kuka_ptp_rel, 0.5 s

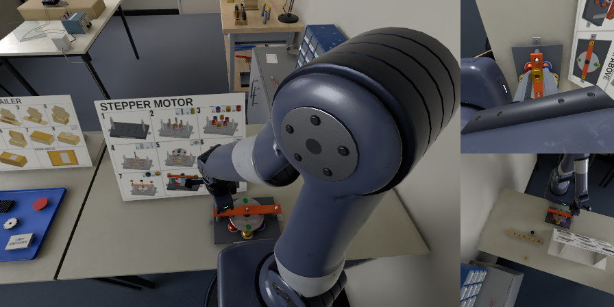R joints -37 18 123 -1 40 -67, 276 161 149, -1 -2 -100, 97 24 -1, 24. Torso joints 590. Base. Head -3 53. Camera 14 150 758, 60 -4 -80, -6 -100 0

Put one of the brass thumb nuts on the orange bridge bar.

PTP_REL {A1 -2.12, A2 1.87, A3 -0.07, A4 -0.25, A5 -2.05, A6 1.53}
GRIP(14.6)
